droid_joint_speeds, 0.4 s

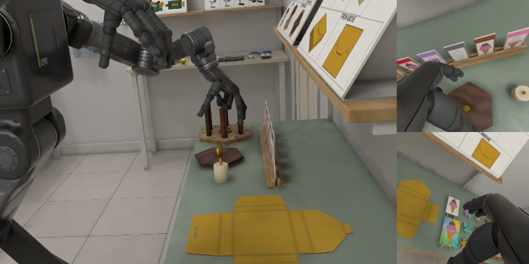R joints 81 77 -46 132 -103 102 -118, 359 -332 1162, 0 0 -100, 97 -26 0, 96, tips 15 -12 123, 21 106 124, 4 106 125, -13 107 122, -28 104 102. L joints 50 39 -52 106 50 -87 72, 469 140 918, -24 -32 -92, -92 -22 32, 96, tips 15 12 123, 24 -105 124, 6 -106 125, -10 -40 66, -22 -39 60. Torso joints 335. Camera 522 -1020 1259, -10 95 -31, 99 7 -9

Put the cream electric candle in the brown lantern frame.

[0.00, 0.00, 0.00, 0.00, 0.00, -0.01, 0.00, 0.00, 0.000, 0.000, 0.000, 0.000, 0.000, 0.000, 0.000, 0.000, 0.000, 0.000, 0.000, 0.000, 0.000, 0.000, 0.000, 0.40, -0.29, -0.74, -0.04, -0.27, 0.10, 0.28, 0.00, 0.000, 0.000, 0.000, 0.000, 0.000, 0.000, 0.000, 0.000, 0.000, 0.000, 0.000, 0.000, 0.000, 0.000, 0.000, 0.002]
